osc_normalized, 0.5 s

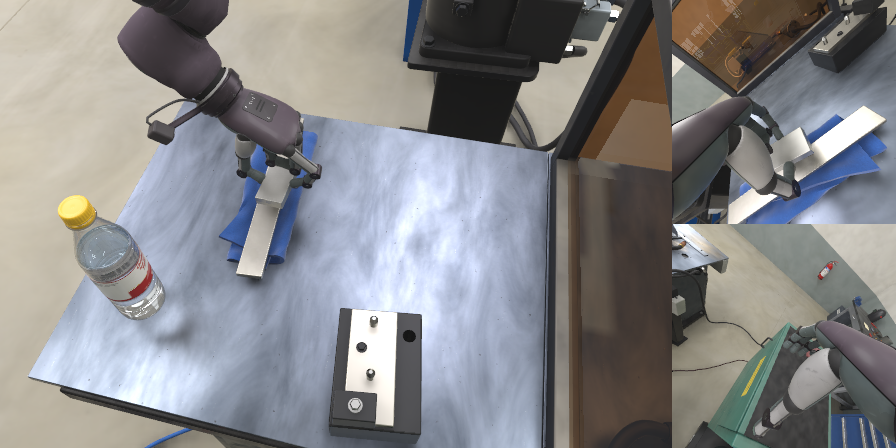R 474 -326 465, 0 0 -100, 100 0 0, 114, tips 15 -24 137, 21 109 141, 4 109 141, -13 110 136, -28 111 118. L 316 679 46, 7 -1 -100, -100 2 -7, 20, tips 15 -17 122, 15 -67 122, 7 -37 66, -10 -37 58, -23 -35 52. Camera 518 250 639, -15 54 -83, 97 23 -2

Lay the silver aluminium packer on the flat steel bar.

[0.000, 0.000, 0.000, 0.000, 0.000, 0.000, -1.00, 0.000, 0.000, 0.000, 0.000, 0.000, 0.000, 0.000, 0.000, 0.000, 0.000, 0.000, 0.000, 0.000, 0.000, 0.000, -0.066, 0.049, -0.126, 0.006, -0.007, 0.103, 0.91, 0.000, 0.000, 0.000, 0.000, 0.000, 0.000, 0.000, 0.000, 0.000, 0.000, 0.000, 0.000, 0.000, 0.000, 0.000]
